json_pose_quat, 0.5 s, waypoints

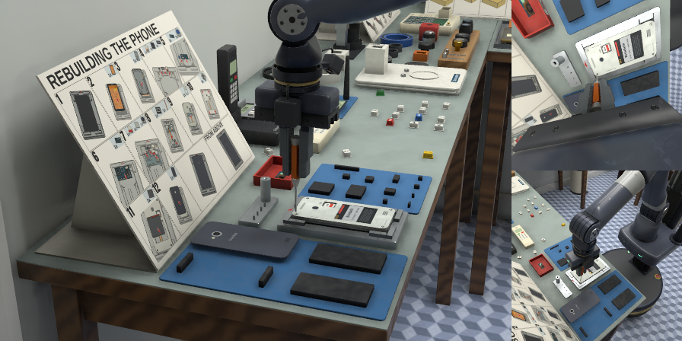R 559 57 95, 0 0 -100, -100 7 0, 14. Base. Camera 254 1055 537, 32 -86 -39, -94 -34 -2
{"arm": {"position": [0.559, 0.057, 0.095], "rotation": [0.001, -0.680, 0.733, -0.001], "gripper": 0.014}, "base": [0.000, 0.000, 0.000]}

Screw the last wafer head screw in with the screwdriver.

{"arm": {"position": [0.560, 0.058, 0.095], "rotation": [0.001, -0.965, 0.263, -0.001], "gripper": 0.000}}
